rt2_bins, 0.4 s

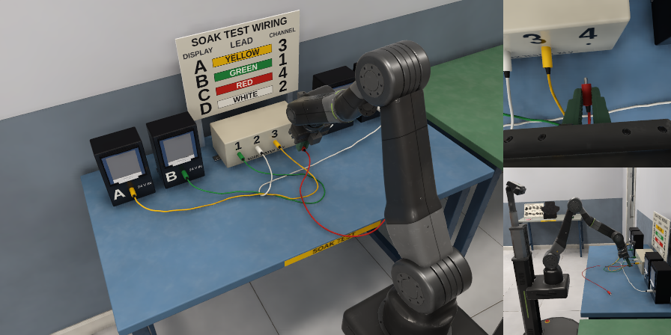R 631 -58 60, 39 -2 -92, -5 -100 0, 12. Base. Camera -248 545 881, 69 -33 -65, -47 -88 -5

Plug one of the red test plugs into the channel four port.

0 148 122 123 127 128 128 254 128 128 128
